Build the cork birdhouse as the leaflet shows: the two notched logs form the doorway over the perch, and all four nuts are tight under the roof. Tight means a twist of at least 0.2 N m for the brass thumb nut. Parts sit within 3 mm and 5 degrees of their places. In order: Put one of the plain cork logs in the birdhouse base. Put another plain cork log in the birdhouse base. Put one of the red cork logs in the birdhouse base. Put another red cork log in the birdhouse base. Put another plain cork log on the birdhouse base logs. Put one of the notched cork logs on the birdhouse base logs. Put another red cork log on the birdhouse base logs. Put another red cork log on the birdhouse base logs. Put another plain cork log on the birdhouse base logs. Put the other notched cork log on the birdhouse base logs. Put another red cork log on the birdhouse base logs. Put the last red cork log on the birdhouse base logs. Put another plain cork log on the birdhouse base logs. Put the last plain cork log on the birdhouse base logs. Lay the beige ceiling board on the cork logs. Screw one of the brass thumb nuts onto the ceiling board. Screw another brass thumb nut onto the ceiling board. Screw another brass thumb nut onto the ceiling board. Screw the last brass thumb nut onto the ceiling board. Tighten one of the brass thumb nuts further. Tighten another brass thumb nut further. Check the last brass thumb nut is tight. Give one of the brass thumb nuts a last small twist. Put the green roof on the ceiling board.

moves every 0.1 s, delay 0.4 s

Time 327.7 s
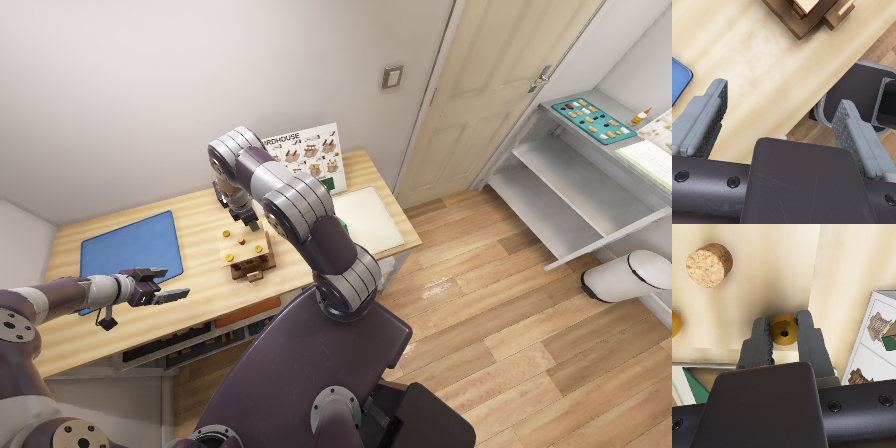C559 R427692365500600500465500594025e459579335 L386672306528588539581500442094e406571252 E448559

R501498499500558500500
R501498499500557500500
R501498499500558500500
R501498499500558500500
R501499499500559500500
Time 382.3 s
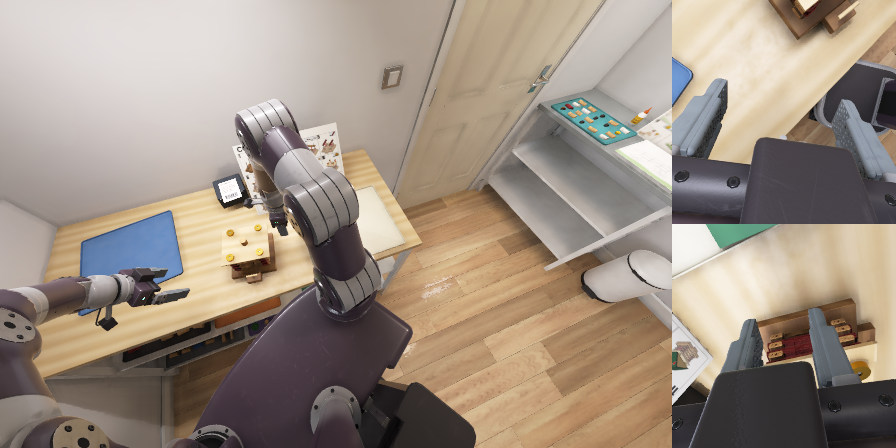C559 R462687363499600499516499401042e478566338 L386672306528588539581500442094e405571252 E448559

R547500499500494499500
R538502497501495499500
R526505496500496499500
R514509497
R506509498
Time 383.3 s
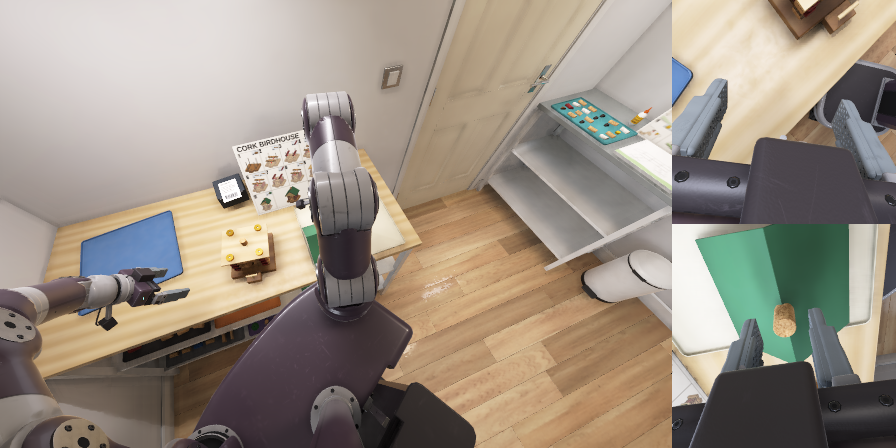C559 R496691366500600499532499405042e500567345 L385672306528588539581500442094e405571252 E448559

R495499498
R491500497
R494502497
R499504498
R500507498
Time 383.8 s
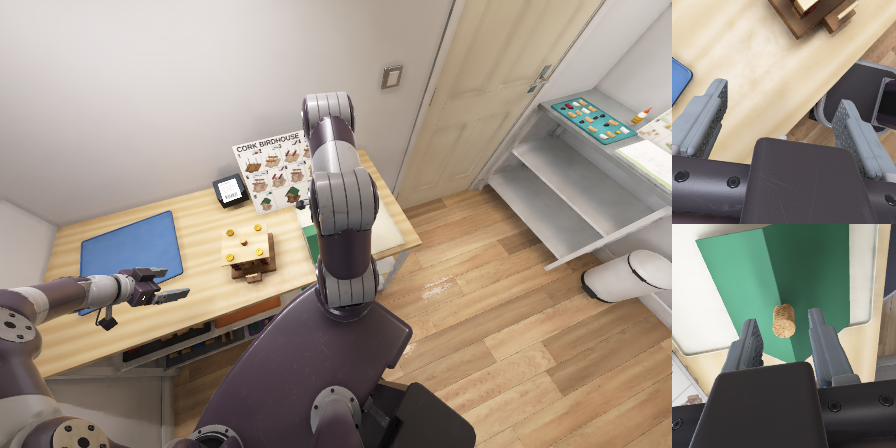C559 R495691366500600500532500405042e499567345 L385672306528588539581500442094e405571252 E448559

R501510498
R501511498
R501510498
R501508498
R501505499500500500460
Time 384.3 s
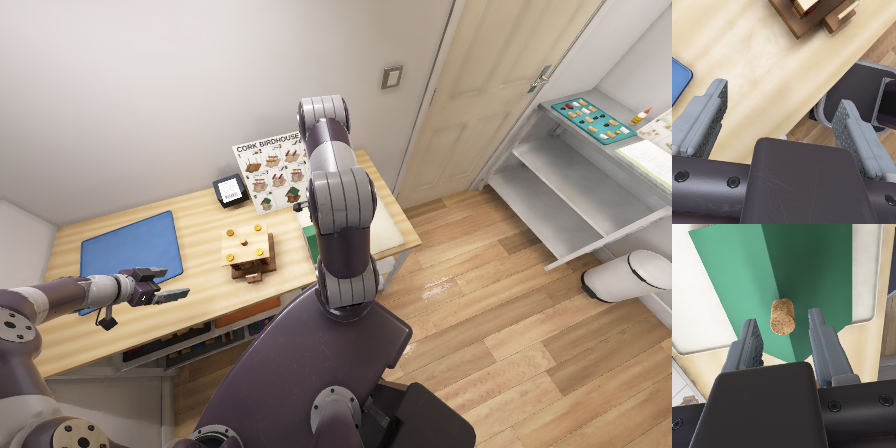C559 R494694366500600500532500405042e497570346 L386672306528588539581500442094e405571252 E448559

R500501499500500500460
R500499499501500500462
hold
R500497499
R499487499500499500500
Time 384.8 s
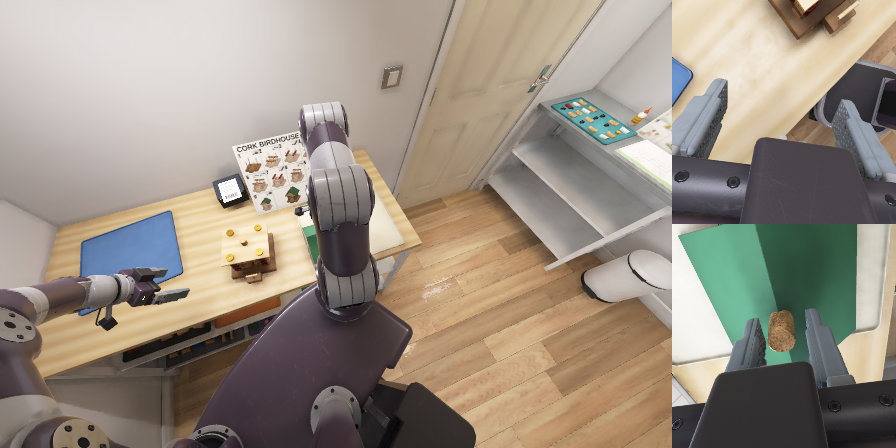C559 R494699365500600499532499405021e497574348 L386672306528588539581500442094e405571252 E448559

R497475499500498500500
R489467496500494500500
R481463493500490500500
R475461492500486500500
R471461492499484500500
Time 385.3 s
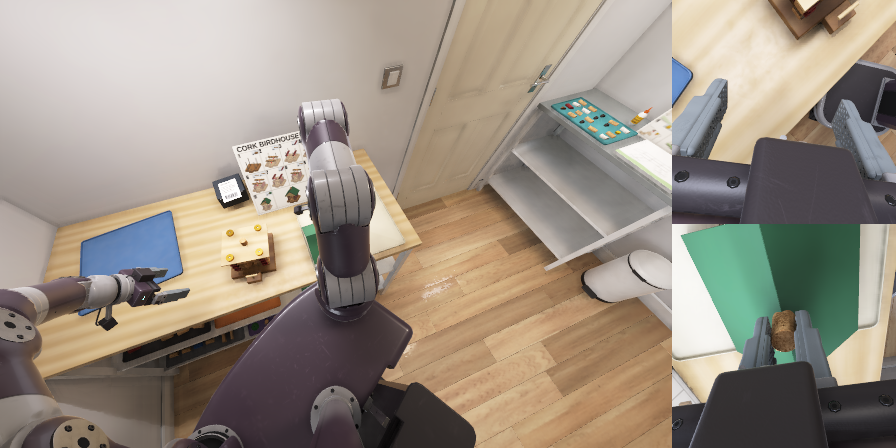C559 R493693365500600500533500406022e497569345 L386672306528588539581500442094e405571252 E448559

R469462492499483500500
R469464491499481501500
R465470489499479501500
R459477488500477500500
R454485488500474500500
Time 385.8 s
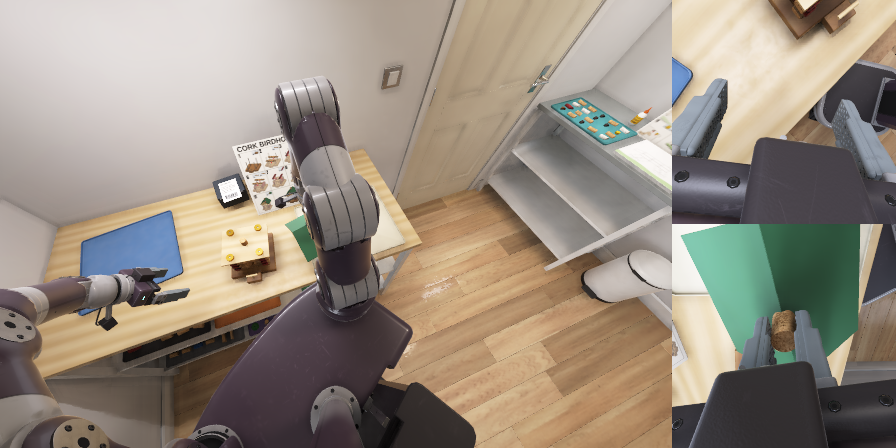C559 R479672362501600500557500418022e491553332 L386672306528588539581500442094e405571253 E448559

R452491488499473501500
R451494488499472501500
R450496488500471501500
R449497487500471501500
R449497486499472501500
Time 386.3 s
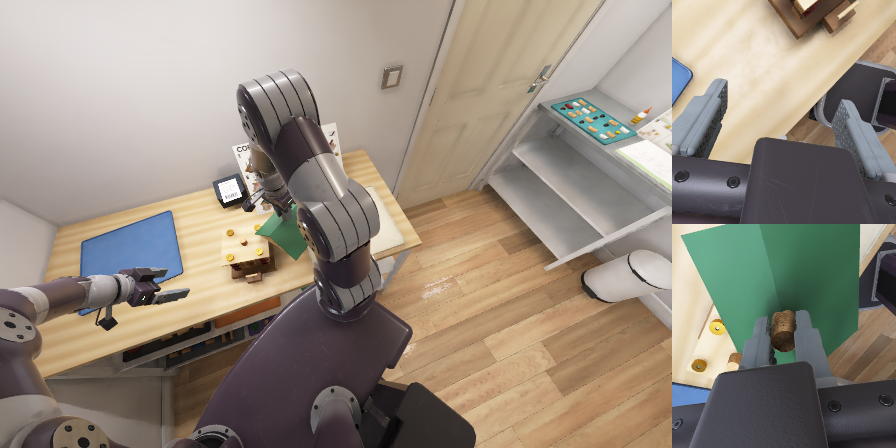C558 R456662356501600500587499451022e482549323 L386672306528588539581500442094e405571253 E448559

R454499487499474501500
R462501489500478501500
R474506493500485501500
R485510497500491501500
R495513498500495501500
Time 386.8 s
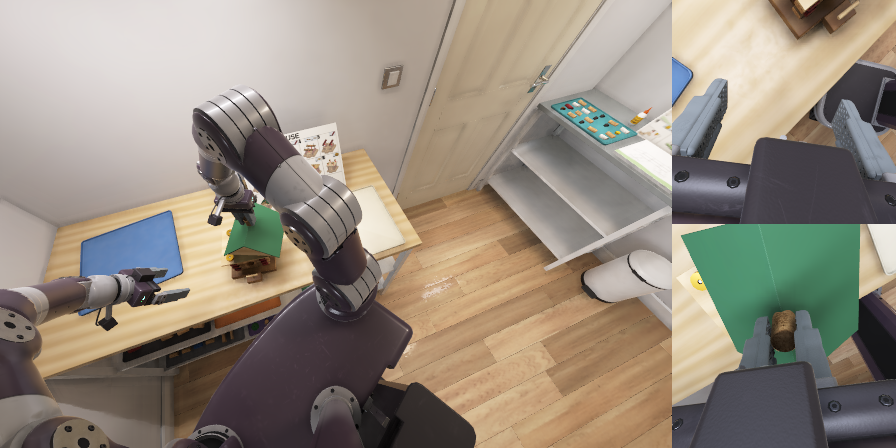C559 R429660350501600500600499503022e468554320 L386672306528588539581500442094e406571253 E448559

R500513498
R501507499
R501502499
hold
hold
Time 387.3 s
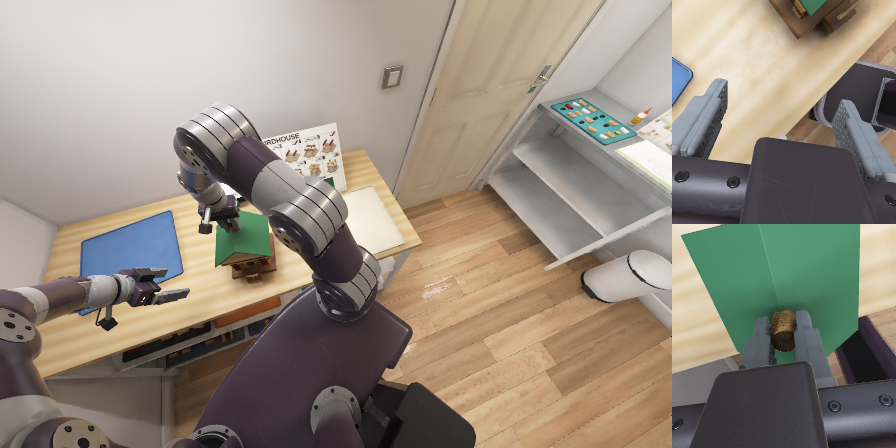C559 R422666348501600500598500519022e462559320 L386672306528588539581500442094e406571252 E448559

R501499500
R501501501500501500500
R501502501
R501503500
R501504499
R501505499
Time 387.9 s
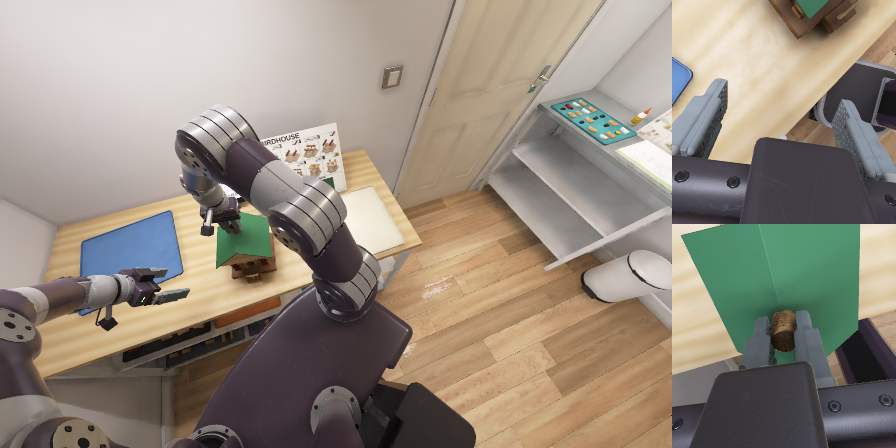C559 R422667348500600500598500519022e461560321 L386672306528588539581500442094e406571253 E448559

R501506500
R501505500
R502503499
R502502499
hold
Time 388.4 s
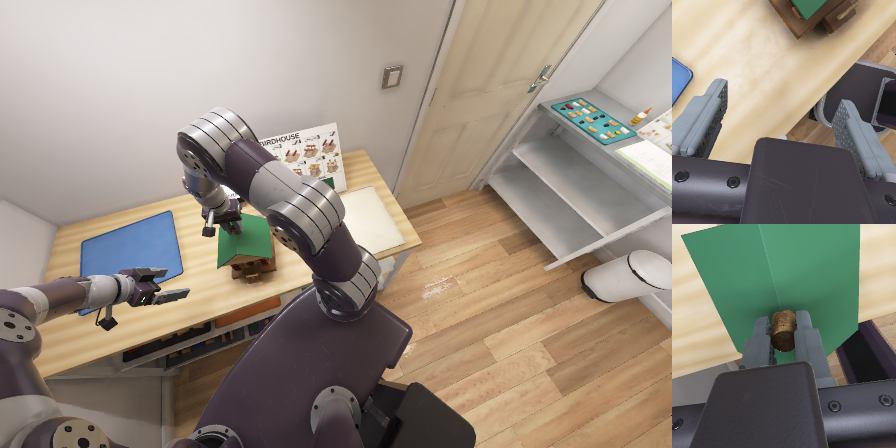C559 R422670348500600500598500518022e460562322 L386672306528588539581500442094e406571252 E448559

hold
R500498499
R499497499
R499497498
hold
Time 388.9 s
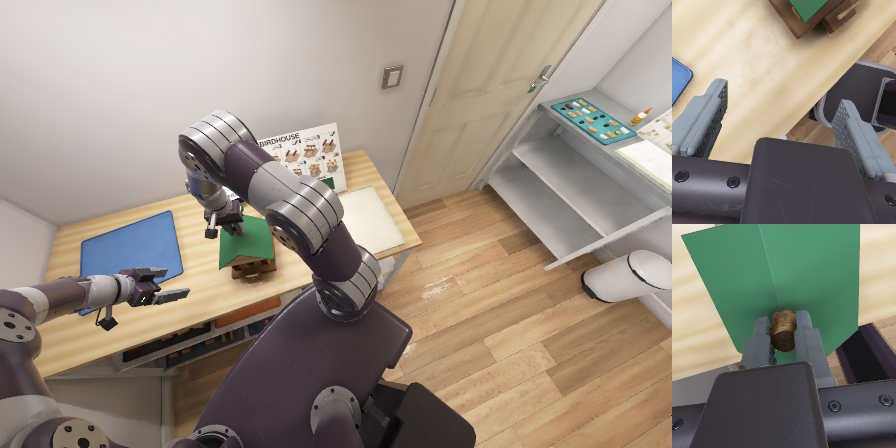C559 R422672348500600500598500518022e460562322 L386672306528588539581500442094e406571252 E448559

R500500499
R500501500500500500525
hold
hold
hold
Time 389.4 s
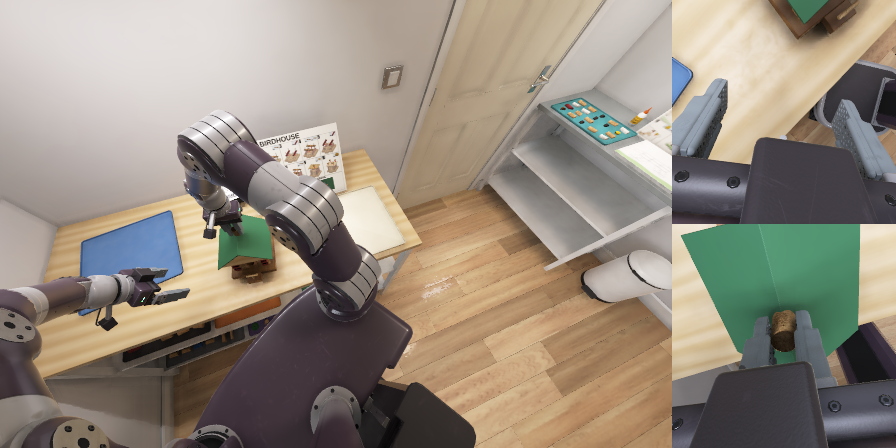C559 R421672348501600500598499518022e460562322 L386672306528588539581500442094e406571253 E448559

R501497499
R502487499
R505477499
R513475500
R523477501
R536482501500500500500
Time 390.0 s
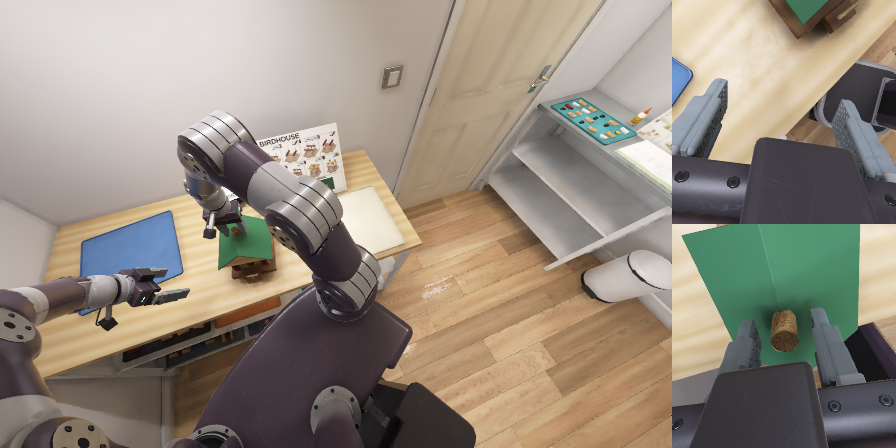C559 R421671348501600500598499518047e460561321 L386672306528588539581500442094e406571252 E448559

R545486500
R548490500
R548491500
R549492501
R547493501
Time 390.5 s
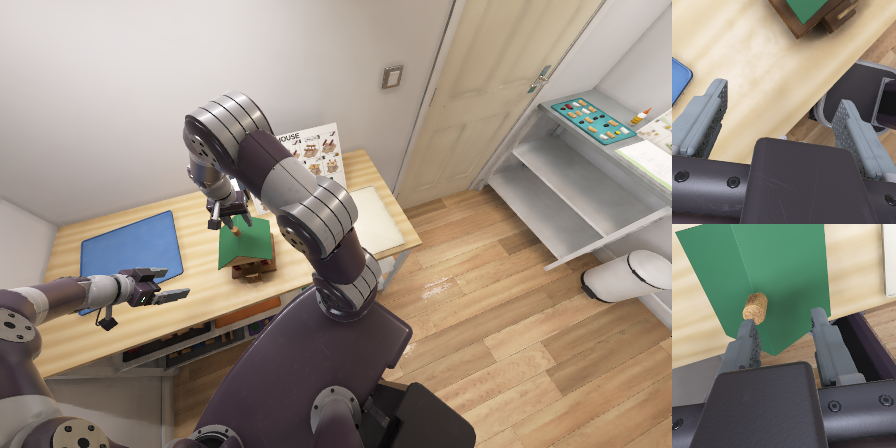C559 R434660349500600500598500518047e473550318 L386672306528588539581500442094e406571253 E448559

R530495500
hold
hold
R500500499
hold
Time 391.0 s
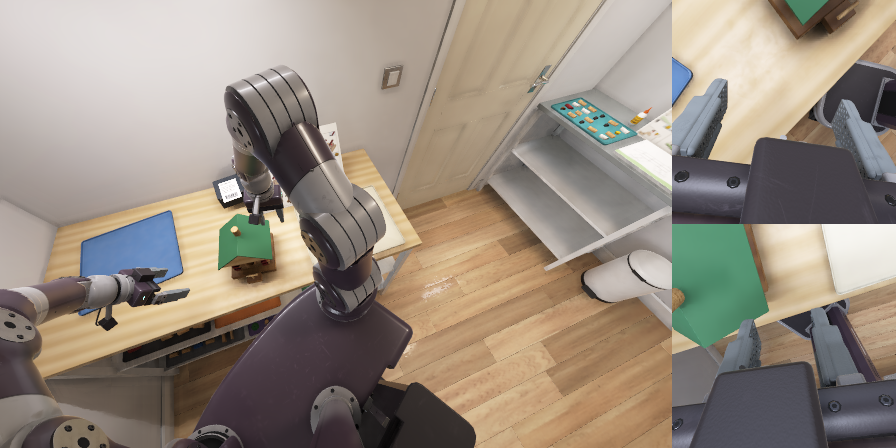C559 R458655349499600500598501518047e487543316 L386672306528588539581500442094e405571253 E448559

hold
R502499499
R502499499
hold
hold
